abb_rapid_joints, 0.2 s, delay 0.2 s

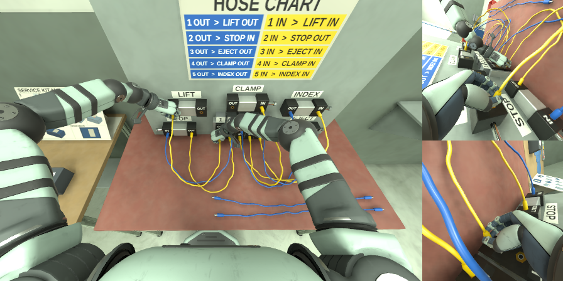R joints 89 6 47 56 20 -17 -121, 616 -45 865, 35 -22 -91, 0 97 -23, 7, tips 13 29 104, 21 49 105, 5 49 105, -8 34 53. L joints 112 37 50 78 22 -33 -126, 612 175 1051, 36 0 -93, 0 100 0, 7, tips 13 -30 104, 19 -50 105, 5 -50 105, -8 -34 52. Torso joints 824. Base. Head 0 54. Camera 129 1 1547, 58 0 -81, 0 -100 0
T_ROB_R: MoveAbsJ [88.8,6.4,46.7,56.1,19.7,-17.5,-120.8], vmax, fine, tool0;
T_ROB_R: g_MoveTo 6.7;
T_ROB_R: Set_thumb [12.8,29.5,104.0];
T_ROB_R: Set_index [21.2,48.6,105.0];
T_ROB_R: Set_middle [4.6,48.9,104.7];
T_ROB_R: Set_ring [-8.2,33.7,52.6];
T_ROB_L: MoveAbsJ [112.4,37.3,50.3,78.2,21.9,-33.1,-125.7], vmax, fine, tool0;
T_ROB_L: g_MoveTo 6.7;
T_ROB_L: Set_thumb [13.0,-30.4,103.8];
T_ROB_L: Set_index [19.2,-49.5,105.1];
T_ROB_L: Set_middle [4.6,-49.8,104.8];
T_ROB_L: Set_ring [-8.4,-33.7,52.3];
Set_torso [823.7];
Set_base [0.0,0.0,0.0];
Set_head [0.1,54.3];

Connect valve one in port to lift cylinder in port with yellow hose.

T_ROB_R: MoveAbsJ [88.7,5.9,46.1,54.0,19.3,-19.5,-121.7], vmax, fine, tool0;
T_ROB_R: g_MoveTo 0.0;
T_ROB_R: Set_thumb [17.7,64.6,83.5];
T_ROB_R: Set_index [15.8,29.8,96.0];
T_ROB_R: Set_middle [4.1,32.0,95.0];
T_ROB_R: Set_ring [-8.2,33.7,49.9];
T_ROB_L: MoveAbsJ [112.0,36.4,49.9,75.4,21.6,-35.9,-126.7], vmax, fine, tool0;
T_ROB_L: g_MoveTo 0.0;
T_ROB_L: Set_thumb [18.0,-65.0,83.0];
T_ROB_L: Set_index [16.5,-30.4,96.2];
T_ROB_L: Set_middle [3.7,-31.8,94.9];
T_ROB_L: Set_ring [-8.4,-33.7,50.3];
